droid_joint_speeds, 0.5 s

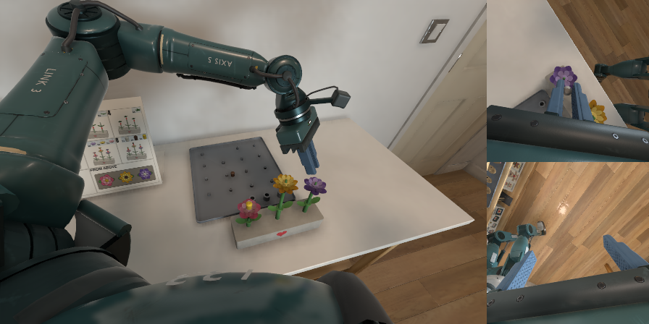R joints 121 1 82 107 59 87 70, 230 -542 1148, 0 0 -100, 0 -100 0, 110. L joints 110 34 -110 102 -56 54 -39, 444 28 1049, -5 -49 -87, -100 8 1, 14. Torso joints 424. Base. Head 26 44. Camera 103 35 1356, 65 31 -70, 44 -90 0

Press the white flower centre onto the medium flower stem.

[0.00, 0.00, 0.00, 0.00, 0.00, 0.00, 0.00, 0.00, -0.07, -0.12, -0.02, -0.06, -0.06, -0.09, 0.06, 0.92, 0.000, 0.000, 0.000, 0.000, 0.00, 0.00]
